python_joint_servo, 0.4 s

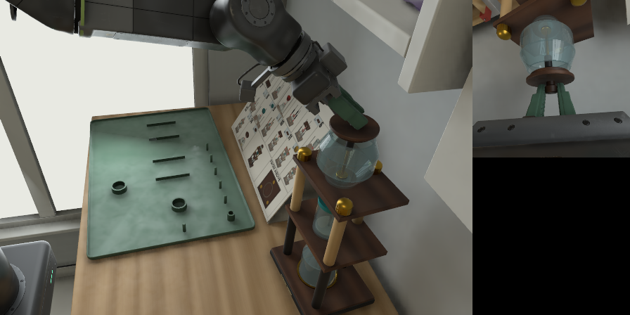R joints -7 25 78 -33 34 43, 715 -46 415, 74 -21 -64, 28 96 1, 18. Torso joints 511. Base. Camera 416 -498 734, 19 76 -62, 97 -22 3
arm.servo_j([-0.116, 0.438, 1.353, -0.568, 0.585, 0.757])
arm.gripper.move(0.018)
torso.move(0.511)
base.move(0.000, 0.000, 0.000)

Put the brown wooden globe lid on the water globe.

arm.servo_j([-0.113, 0.442, 1.361, -0.575, 0.574, 0.763])
arm.gripper.move(0.000)
